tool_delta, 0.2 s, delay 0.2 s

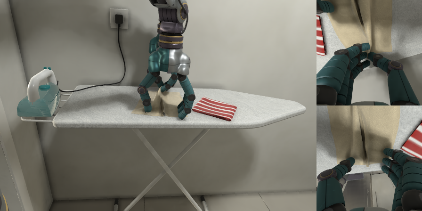R 53 354 722, 1 100 0, 100 -1 -4, 102, tips 0 -69 232, 37 62 235, 0 62 234, -37 62 235. L 48 333 931, 2 100 -1, -96 2 29, 0, tips 0 9 229, 37 -8 233, 0 -18 236, -37 -8 233. Camera 1262, 3 43 90, 100 -7 0

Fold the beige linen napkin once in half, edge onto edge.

R499501489499500500497t500503500i500500500m500500500r500500500 L500500500500500500501t500496498i500501500m500510496r500500500
